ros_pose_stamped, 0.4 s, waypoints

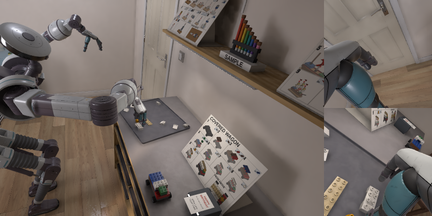R 727 -298 67, 0 0 -100, 14 -99 0, 48, tips 21 11 153, 21 105 155, 9 54 93. L 600 481 330, 0 0 -100, -98 -18 0, 119, tips 21 14 152, 30 -130 154, 6 -130 154. Camera 269 -1279 866, 46 71 -53, 87 -47 11
right_pose: {position: {x: 0.7271, y: -0.2985, z: 0.0666}, orientation: {x: 0.998, y: 0.068, z: 0.001, w: 0.002}}
right_gripper: {position: 0.0484}
right_thumb: {thumb_x: 0.0213, thumb_y: 0.0107, thumb_z: 0.1531}
right_index: {index_x: 0.0213, index_y: 0.1049, index_z: 0.1546}
right_middle: {middle_x: 0.0088, middle_y: 0.0541, middle_z: 0.0930}
left_pose: {position: {x: 0.6000, y: 0.4811, z: 0.3297}, orientation: {x: -0.767, y: 0.642, z: 0.000, w: 0.000}}
left_gripper: {position: 0.1190}
left_thumb: {thumb_x: 0.0214, thumb_y: 0.0135, thumb_z: 0.1519}
left_index: {index_x: 0.0299, index_y: -0.1296, index_z: 0.1536}
left_middle: {middle_x: 0.0058, middle_y: -0.1302, middle_z: 0.1545}

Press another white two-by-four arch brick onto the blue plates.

right_pose: {position: {x: 0.7256, y: -0.2975, z: 0.0582}, orientation: {x: 0.998, y: 0.069, z: -0.001, w: 0.000}}
right_gripper: {position: 0.0486}
right_thumb: {thumb_x: 0.0215, thumb_y: 0.0099, thumb_z: 0.1531}
right_index: {index_x: 0.0214, index_y: 0.1043, index_z: 0.1546}
right_middle: {middle_x: 0.0088, middle_y: 0.0541, middle_z: 0.0932}
left_pose: {position: {x: 0.5996, y: 0.4808, z: 0.3290}, orientation: {x: -0.765, y: 0.644, z: 0.001, w: 0.000}}
